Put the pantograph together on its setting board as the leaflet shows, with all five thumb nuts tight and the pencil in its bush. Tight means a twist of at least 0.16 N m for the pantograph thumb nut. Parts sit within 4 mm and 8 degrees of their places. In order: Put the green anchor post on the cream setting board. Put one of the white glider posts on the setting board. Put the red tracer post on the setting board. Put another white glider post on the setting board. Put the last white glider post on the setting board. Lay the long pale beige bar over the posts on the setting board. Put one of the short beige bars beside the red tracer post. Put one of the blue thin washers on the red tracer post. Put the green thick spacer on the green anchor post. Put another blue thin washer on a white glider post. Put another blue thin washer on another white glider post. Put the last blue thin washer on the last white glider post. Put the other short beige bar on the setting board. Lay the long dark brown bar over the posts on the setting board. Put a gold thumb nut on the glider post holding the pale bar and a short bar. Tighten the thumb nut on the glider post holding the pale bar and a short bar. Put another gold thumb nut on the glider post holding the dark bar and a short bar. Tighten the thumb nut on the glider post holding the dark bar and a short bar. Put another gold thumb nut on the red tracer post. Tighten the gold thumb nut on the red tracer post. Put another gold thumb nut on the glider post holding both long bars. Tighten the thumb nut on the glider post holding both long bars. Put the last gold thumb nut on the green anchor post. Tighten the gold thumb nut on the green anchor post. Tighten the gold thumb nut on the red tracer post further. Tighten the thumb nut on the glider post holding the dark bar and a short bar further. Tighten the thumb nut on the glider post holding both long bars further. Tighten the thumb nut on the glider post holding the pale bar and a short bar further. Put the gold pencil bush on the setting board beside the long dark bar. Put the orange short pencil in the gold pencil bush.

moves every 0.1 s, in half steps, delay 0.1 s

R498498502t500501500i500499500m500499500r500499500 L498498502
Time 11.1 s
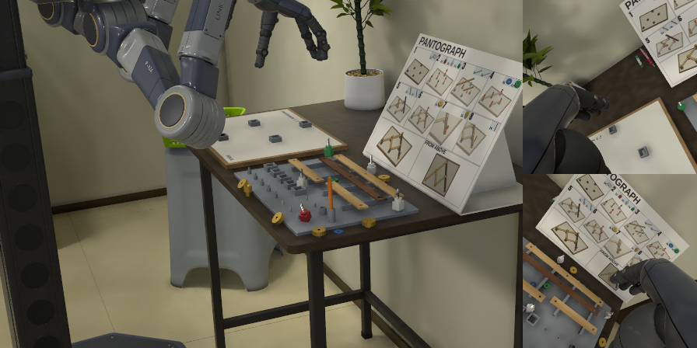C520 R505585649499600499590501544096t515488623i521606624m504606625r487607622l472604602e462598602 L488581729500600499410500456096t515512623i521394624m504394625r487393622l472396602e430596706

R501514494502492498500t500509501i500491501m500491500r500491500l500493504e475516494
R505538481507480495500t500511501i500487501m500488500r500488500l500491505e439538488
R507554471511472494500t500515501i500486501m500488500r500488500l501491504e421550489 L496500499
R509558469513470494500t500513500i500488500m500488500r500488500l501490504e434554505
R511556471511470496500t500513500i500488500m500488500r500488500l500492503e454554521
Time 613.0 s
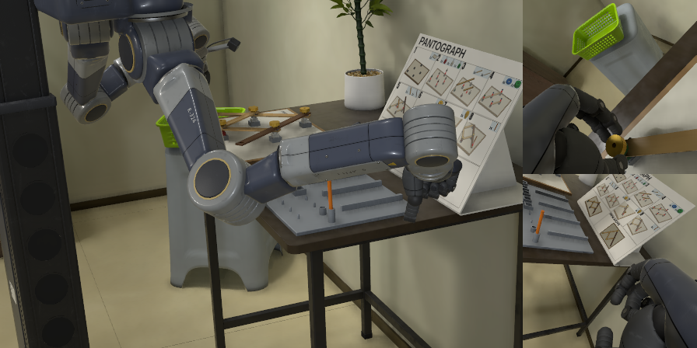C520 R549627557492595529532475591016t518525607i517568608m506543574r490540566l478539560e480609541 L452645802500600500511500401020t515472625i524437626m506437626r490459566l479461560e388621740

Ll501500497
Lt502479493r500500497
Lr500500497l501499497
hold
Lr500500497
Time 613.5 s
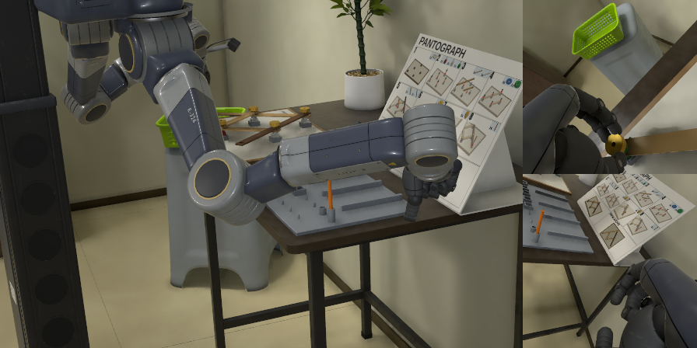C520 R549627557492595529532475591016t518525607i517568608m506543574r490540566l478539560e480609541 L452645801500600500511500401017t515469624i524437625m507437625r490459561l479461555e388621740

L498500500500504500500r500500497l500500498
L498500500500522500500e480496498
L498498500498542500500r500499497l500500498
L498498502498552498500
L498498500500554498500
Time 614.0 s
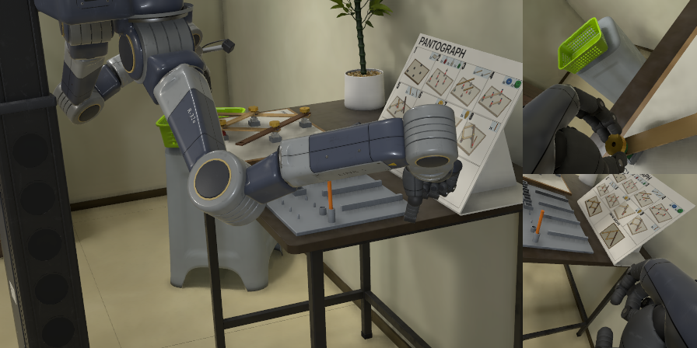C520 R549627557492595529532475591016t518525607i517568608m506543574r490540566l478539560e480609541 L452645801500600499495499400017t516470624i524437625m507438625r490459558l479460553e384621740

L498498500500552498500t500479493m499510496r499499499l500499499
L498500500500552500500e468488496
L498500500500552500500
L498500500500554498500
L498498500500554498500t501478493i499510497m499511496r500499499l500499499
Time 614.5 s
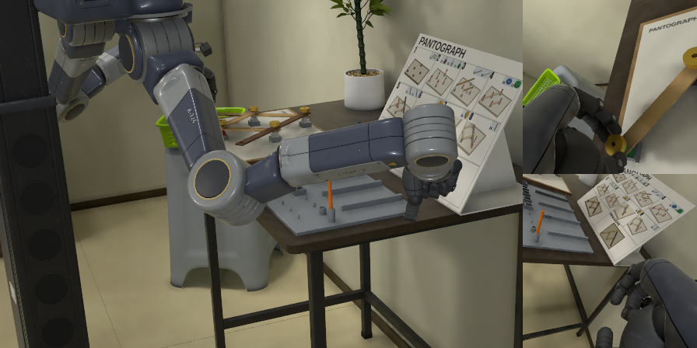C520 R549627557492595529532475591016t518525607i517568608m506543574r490540566l478539560e480609541 L452645801500600499443499418017t515469624i524437625m506438625r490458556l478459551e376619737

L498500500500552500500
L500500500498552500500
L500500500498554500500e494476519
L498500500500554498500
L498500500500554498500t501477492i498511497m500511495
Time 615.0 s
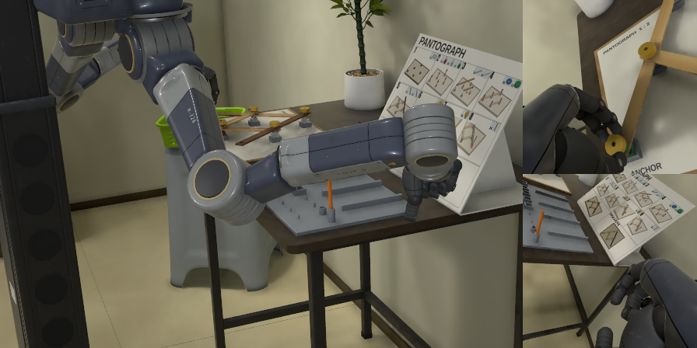C520 R549627557492595529532475591016t518525607i517568608m506543574r490540566l478539560e480609541 L452645800500600499411499455016t515469624i524438625m505438625r490457556l478458550e373614740

L500500500500554500500
L500500500500552500500t501476491i497512496
L500500500500552500500t501475491
L498500500500554500500t501472489i497513495m500513494e522470533
L498500500500554500500t501471488i498514495
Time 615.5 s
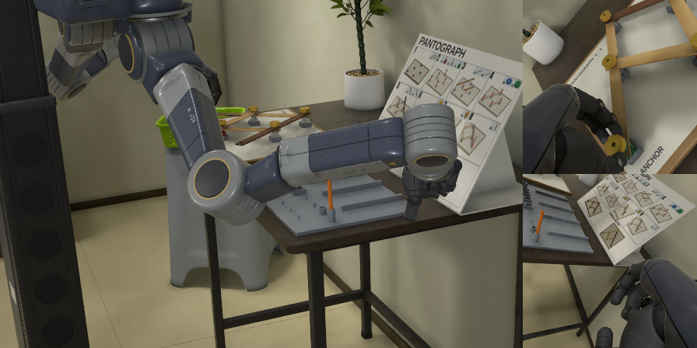C520 R549627557492595529532475591016t518525607i517568608m506543574r490540566l478539560e480609541 L451645799499600499400499503016t515469624i523438625m505438625r490457556l478458550e376608747

L498500500498552500500
L500500500498552500500
L500498500500554500500
L500498500500554500500
L498500498500552500500
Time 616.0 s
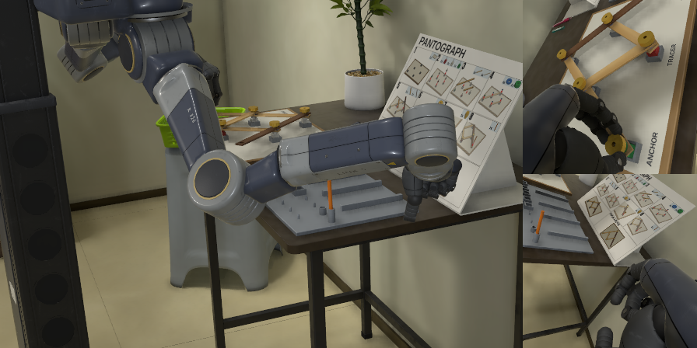C520 R549627557492595529532475591016t518525607i517568608m506543574r490540566l478539560e480609541 L451645799499600498414500551016t515469624i524438625m505439625r490457556l478458550e386600756

L498500498500552500500e548464525
L500498498500550500500
L500498498500532500500
hold
hold
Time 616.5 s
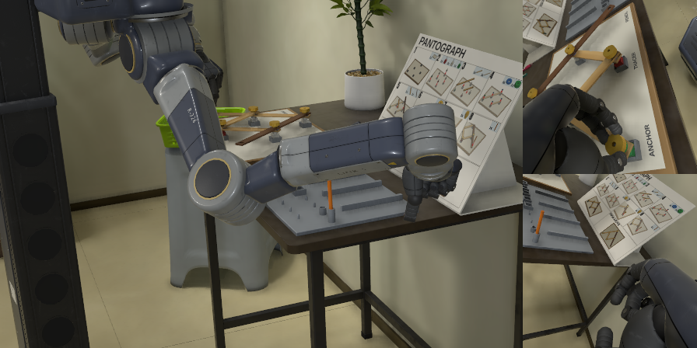C520 R549627557492595529532475591016t518525607i517568608m506543574r490540566l478539560e480609541 L450645799499600498439501579016t516469624i524438625m505439625r490457556l478458550e397593762

Lt500478492i498511496m501510496
Lt500492498i499504499m500503499
Lt500501500i500499500m500499500
L498500500t500502500i500498500m499498500
L498500500t500502500i500496500m500497500
Lt500503500i500496500m500496500
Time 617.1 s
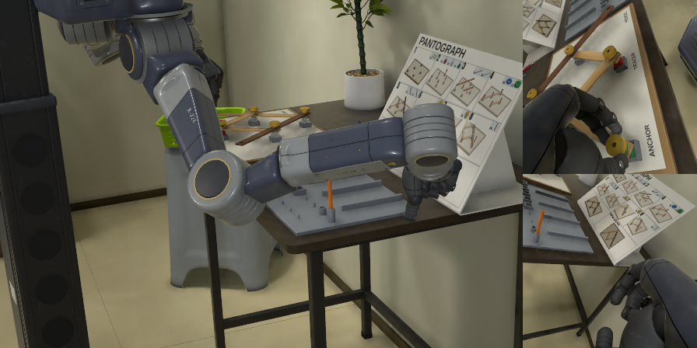C520 R549627557492595529532475591016t518525607i517568608m506543574r490540566l478539560e480609541 L450645799499600498439501579021t516472625i524436625m505437625r490457556l478458550e398593762

Lt499508500i500492500m501492500r500501504l500501503
Li500494500m501493500
Lt499504500r500502507l501502506
Lm501498500r500500504l501501503
L498500500500494500500r500500504
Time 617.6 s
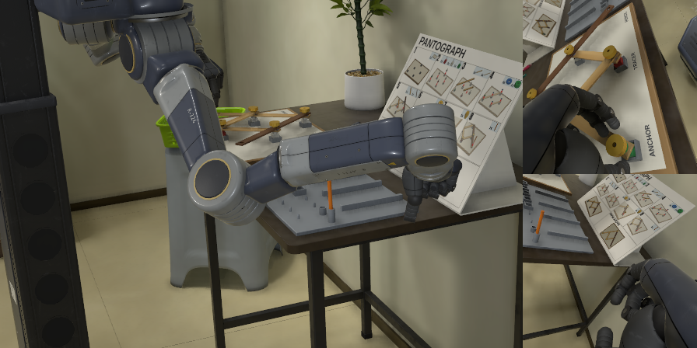C520 R549627557492595529532475591016t518525607i517568608m506543574r490540566l478539560e480609541 L451645799499600498439501579036t515479625i524428625m506429625r490459561l478460555e398592762

L498500500502460500500r500500502l500500502
L496500499502422500500r500500502
L496498499502404500500r500500502e409552452
L498498498500402500500r500500502l500500502
L498498498500402498500r500501501
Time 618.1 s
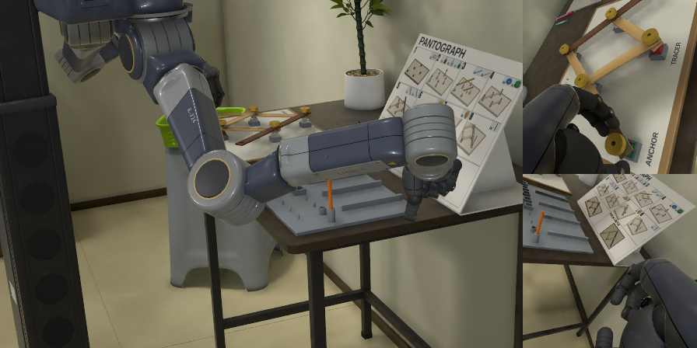C520 R549627557492595529532475591016t518525607i517568608m506543574r490540566l478539560e480609541 L451645799498600499406499534036t515479625i524428625m506428625r490459565l478460558e384601755

L500498500500400498500r500501501l501500501
L500498500500400500500l501500501e461538450
L500498498500402500500
L498498498502402500500
L498500498502402500500
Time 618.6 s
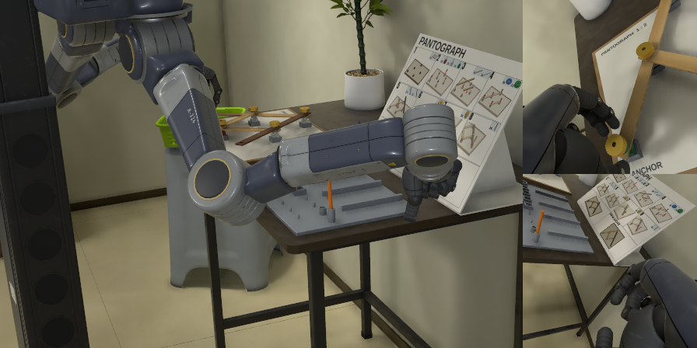C520 R549627557492595529532475591016t518525607i517568608m506543574r490540566l478539560e480609541 L452645800500600499416499445036t515479625i524428625m506428625r490460566l479461560e372613741

L500500500500400500500
L500500500500400500500
L498500500500400502500e558510519
L498502500500406502500
L498500502500442502500
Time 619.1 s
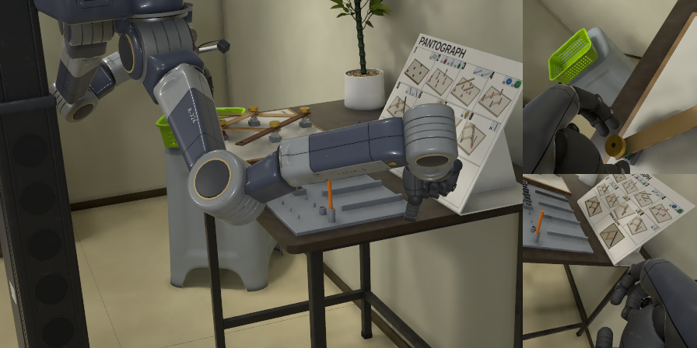C520 R549627557492595529532475591016t518525607i517568608m506543574r490540566l478539560e480609541 L452645801501600500493500400036t515479625i524428625m506428625r490460566l479461560e381620739

L498502500500478502500
hold
Lt500495500i500504500m500504500
Lt500494500i500505500m500505500
Lm500505500
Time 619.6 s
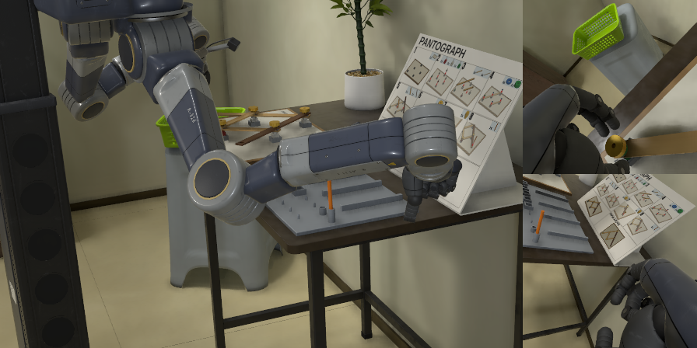C520 R549627557492595529532475591016t518525607i517568608m506543574r490540566l478539560e480609541 L452645802501600500511500401032t515477625i524430625m506430625r490460566l479461560e387620742

Lt500495500i500505500m500505500
Lt500495500i500505500m500505500
Lt500495500i500505500m500505500
Lt500500499i500505500m500502500
Lt500501499i500505500m500500499
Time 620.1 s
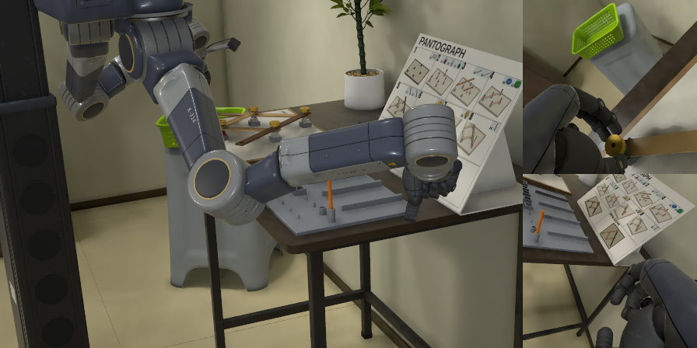C520 R549627557492595529532475591016t518525607i517568608m506543574r490540566l478539560e480609541 L452645802501600500511500401020t515471625i524436625m506436626r490460566l479461560e387620742

Lt500493498i499502499m500503498
Lt501480495i498506498m499508497r500500498l500500498
Lt502474492i498508496m499511496r500500497
Lt502477493i498509497l501500497
Lt502479493i498510497r500500497
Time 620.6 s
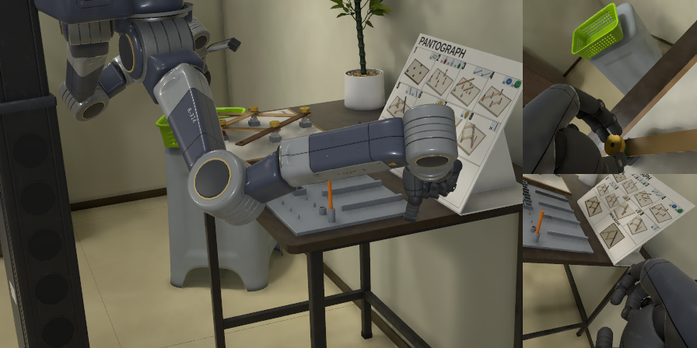C520 R549627557492595529532475591016t518525607i517568608m506543574r490540566l478539560e480609541 L452645801501600500511500401017t515469624i524438625m506437625r490460565l479460558e387620742

Lm500511496r500500497l501499498
Ll500500498
L496500501500512500500t501479493r500500497l500500498
L496500501500534500500
L496500499500548500500t501477492i499511496r500499497l500499498e461496489
L498500500500554500500t500475490i498512495m500512495r500499497l500499498
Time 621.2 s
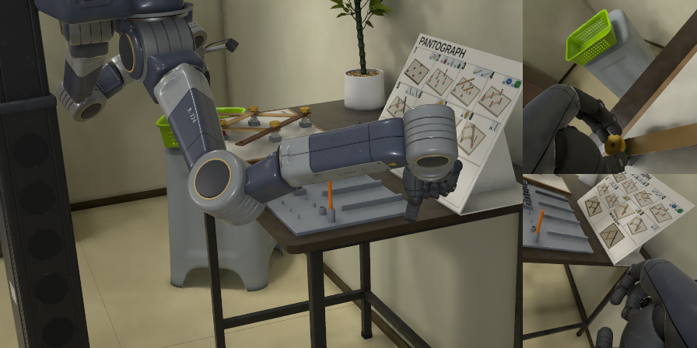C520 R549627557492595529532475591016t518525607i517568608m506543574r490540566l478539560e480609541 L452645801500600500499500400017t517469624i523438625m506438625r490460560l479460554e384620740

L498500500500554500500t499472489i498514495m500513495l500499498
L498500500498554498500t499471488i497515494m500513494r500499498l500499498
L500500500498554498500
L500500500500554500500r500499499e473482501
L498500500500554500500
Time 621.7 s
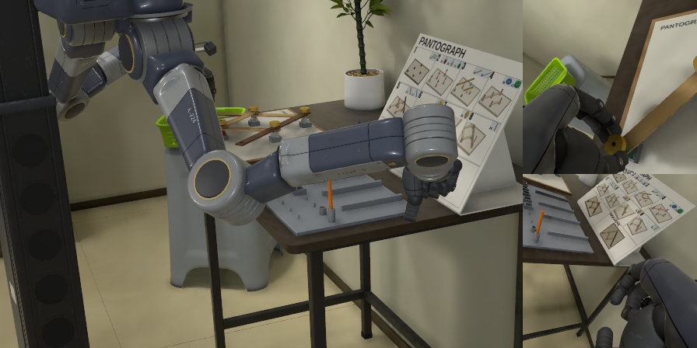C520 R549627557492595529532475591016t518525607i517568608m506543574r490540566l478539560e480609541 L452645801500600499452499412016t517469624i523438625m506438625r490459557l478459551e375618738

L498498500500554498500
L498498500500546498500t497471488r499498499
L498498500500532498500
L500498500500522500500
L500498500500518500500
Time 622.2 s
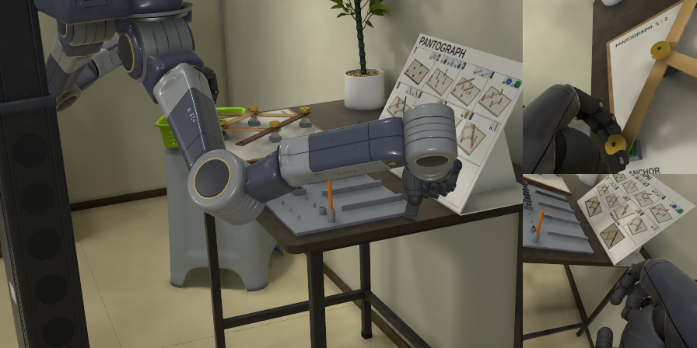C520 R549627557492595529532475591016t518525607i517568608m506543574r490540566l478539560e480609541 L452645800500600499421499439016t518469624i523437625m506439625r490457556l478458551e371614739

L500498500500518500500t495471488
L498500500500494500500
hold
hold
Lt495471488i499515495
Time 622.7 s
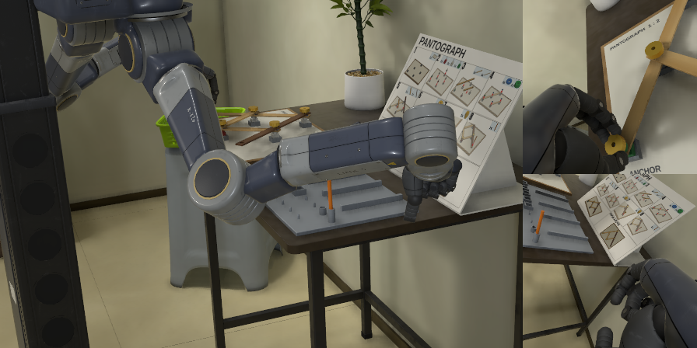C520 R549627557492595529532475591016t518525607i517568608m506543574r490540566l478539560e480609541 L452645800500600499418499443016t517469624i523437625m506438625r490457556l478458551e372614740

hold
Lt497485496i499508498m500506498
Lt501500500i499499500m500501500
Lt501502500i499498500m500499500
Lt501502500i499497500m500497500
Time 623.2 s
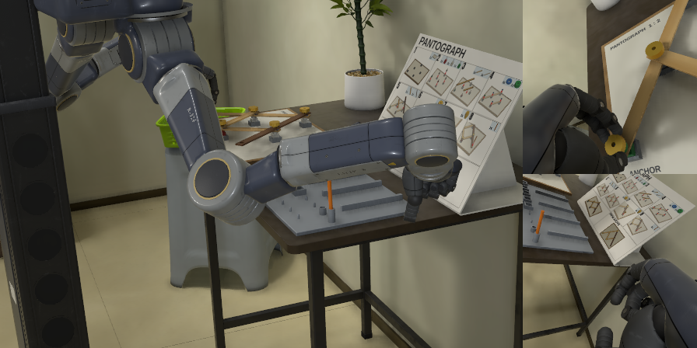C520 R549627557492595529532475591016t518525607i517568608m506543574r490540566l478539560e480609541 L452645800500600499418499443017t516470625i524438625m506438625r490457556l478458551e372614740

Lt500503500i499496500m500496500
Lt499507500i499492500m500492500r500501502l500501501
Lt498507500i500493500m500493500r501504503l500500503
Lr500501505l500501503
Lt498502500m500498500r500501503l501502506
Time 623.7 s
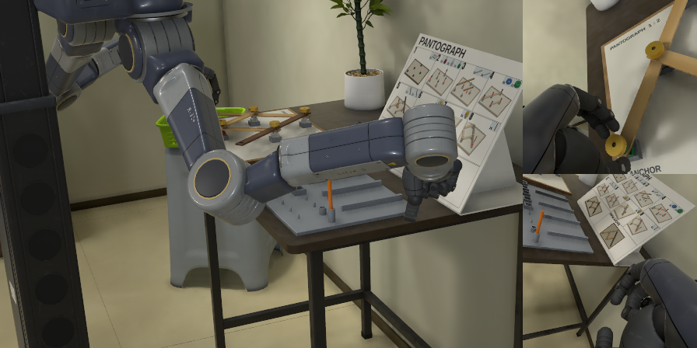C520 R549627557492595529532475591016t518525607i517568608m506543574r490540566l478539560e480609541 L452645800500600499417499444032t517477625i523429625m506430625r490458557l478459552e372614740

Li501500500r500500507
Lr500501505l500500503
Lr500500504l500500502
Lr500500502
hold
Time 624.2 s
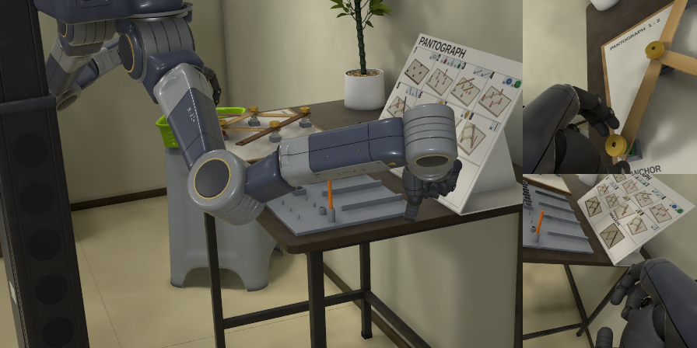C520 R549627557492595529532475591016t518525607i517568608m506543574r490540566l478539560e480609541 L452645800500600499417499444036t515479625i524428625m506428625r490460565l478461559e372614740

Ll501500501
L498498500
hold
Lt500493500i500505500m500505500
hold
Li500505500m500505500
Lt500494500i500505500m500505500
Lt500495500i500505500m500505500
Lt500495500i500505500m500505500
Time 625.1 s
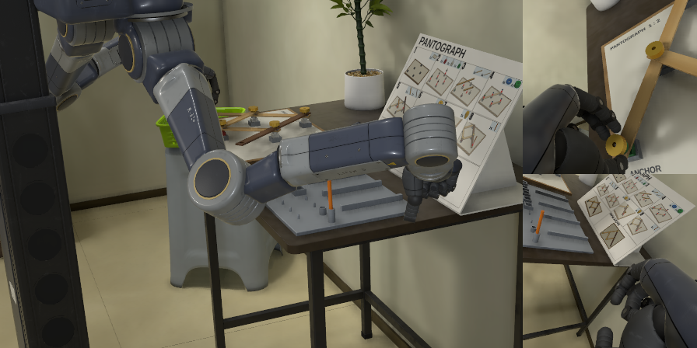C520 R549627557492595529532475591016t518525607i517568608m506543574r490540566l478539560e480609541 L452645800500600499417499444023t515472625i524434625m506434625r490460566l479461560e372614740

Lt500500499i500501500m500505500
Lt501491498i499503499m500503499
Lt502480493i498508497m500507496r500500497l500500498
Lt503469488i498513495m500511494
Lt503469487i498514495m499513493r500500497l501500497
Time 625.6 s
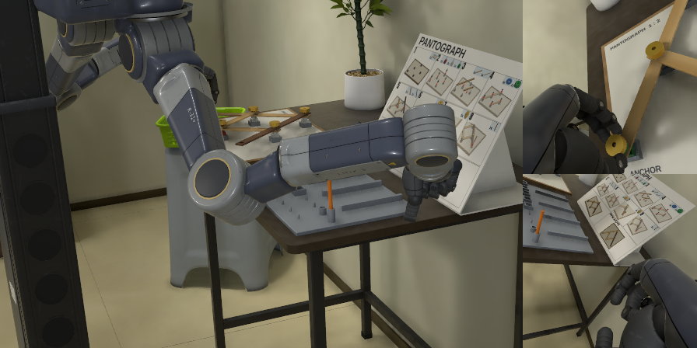C520 R549627557492595529532475591016t518525607i517568608m506543574r490540566l478539560e480609541 L452645800500600499417499444018t515470625i524437625m506437626r490460566l479461559e372614740

L500498500i498515495m499514494r500500497l501500497
Lt503471488r500500497
Lr500500497l500500498
L500498500500500498500r500500497l500500498
L500498500500506498500
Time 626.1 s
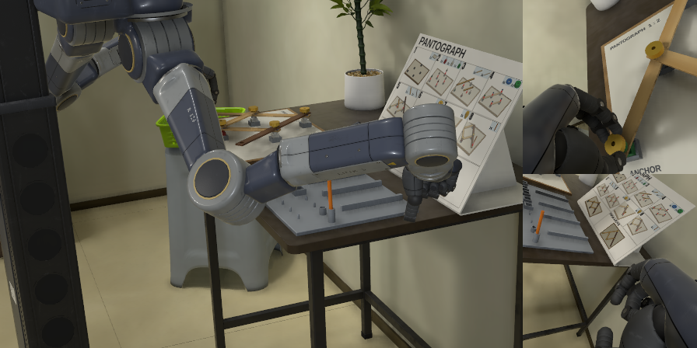C520 R549627557492595529532475591016t518525607i517568608m506543574r490540566l478539560e480609541 L452645800500600499417499444016t515468624i524438625m505438625r490460561l479461555e372614740

L498498500500518498500r500499497l500499498
L500498500500526500500
L500498500500528500500
L500498500500530500500t501471488r499499499l500499499
L500498498500530500500
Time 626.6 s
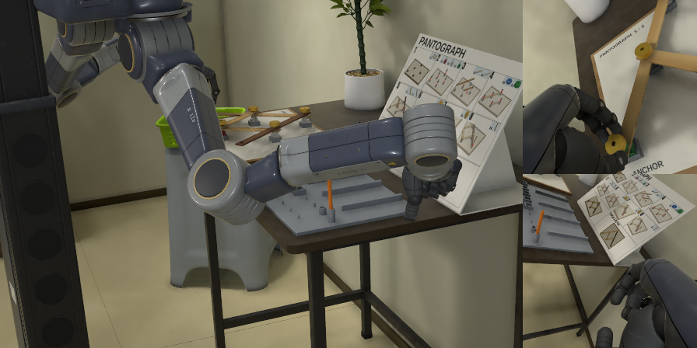C520 R549627557492595529532475591016t518525607i517568608m506543574r490540566l478539560e480609541 L452645800500600499410500455016t517469624i524437625m505438625r490459557l479460552e372612741

L500498498500530500500
L500498498498530498500t498471488m500511495r500499499l500499499e505484517
L500498498498526498500
L500498498500518500500
L500498498500512500500t496471488m501509496r500499499
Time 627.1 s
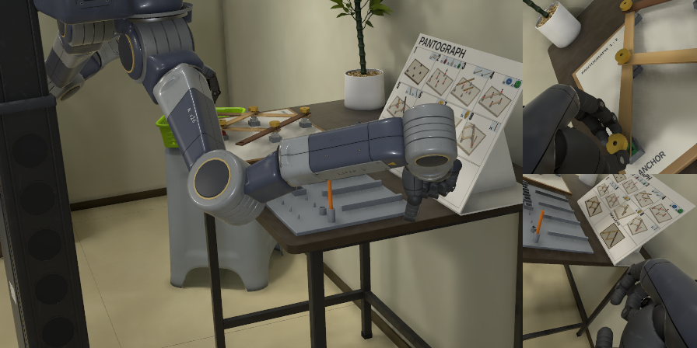C520 R549627557492595529532475591016t518525607i517568608m506543574r490540566l478539560e480609541 L452645800500600498402500481015t519469624i524437625m505441624r490458556l478458551e373609745

L500498498500510500500
L501498496500510500500
L501498496500510500500
L500498498500510500500
L500498498500512500500t495471488m500508496
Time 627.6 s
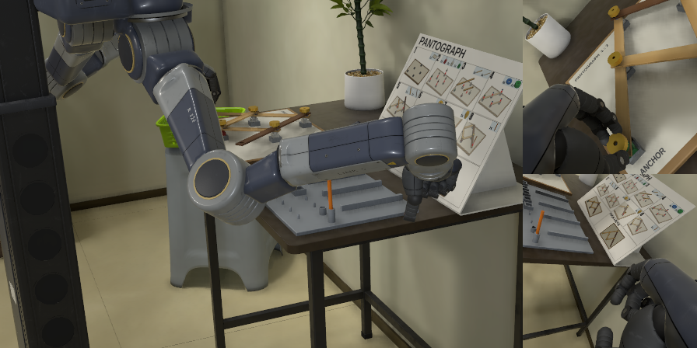C520 R549627557492595529532475591016t518525607i517568608m506543574r490540566l478539560e480609541 L451645800500600499400500492015t519469624i524437625m506441625r490457556l478458551e374608747

L501498496500512500500
L501500496500510500500
L500500498500510500500t494471488
L500498498500510500500
L501498496500510500500
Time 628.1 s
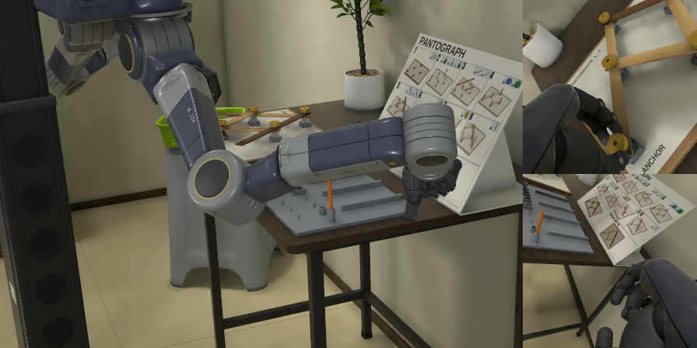C520 R549627557492595529532475591016t518525607i517568608m506543574r490540566l478539560e480609541 L451645800500600499400500502015t518469624i524437625m506440624r490457556l478458551e376607748

L499500496500510500500
L500500498500512500500
L500498498498512500500
L498498498500496500500
hold
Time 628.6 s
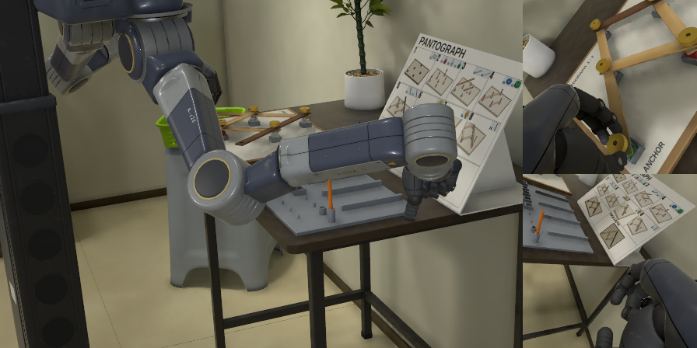C520 R549627557492595529532475591016t518525607i517568608m506543574r490540566l478539560e480609541 L451645800500600499401500511015t516469624i524437625m506440625r490457556l478458551e377606750

hold
hold
hold
Lt498485496i498508498m500505498
Lt501500500i500501500m500501500
Lt500501500i500498500m500498500
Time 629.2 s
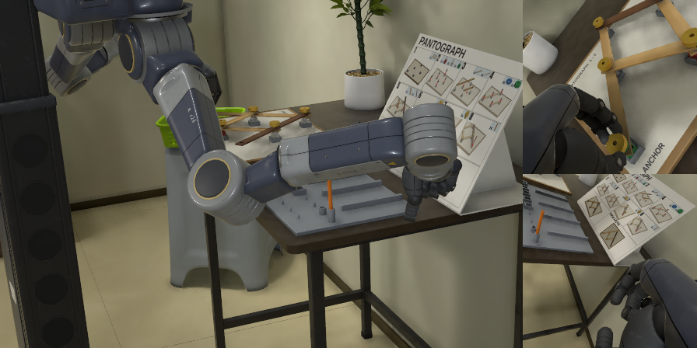C520 R549627557492595529532475591016t518525607i517568608m506543574r490540566l478539560e480609541 L451645800500600499400500507016t515469624i524437625m506439625r490457556l478458551e377606749

Lt500502500i500497500m500497500
Lt499502500i500496500m500496500
Lt499507499i500493500m500492500r500501502l500501501
Lt499508499m500491500r500502506l501502505
Lt500506499r500501504l500502503
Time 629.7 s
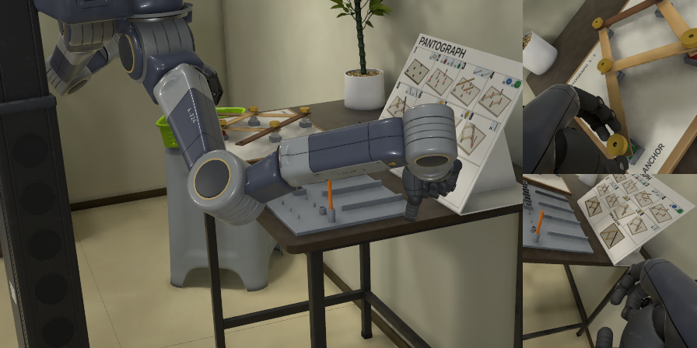C520 R549627557492595529532475591016t518525607i517568608m506543574r490540566l478539560e480609541 L451645800500600499400500507025t515474625i524432626m506435625r490457556l478458551e377606749

Lt500502500i499499500r500503504l501502505
Lr500501505l500501504
Ll501501504
hold
Lr500500502l501500502
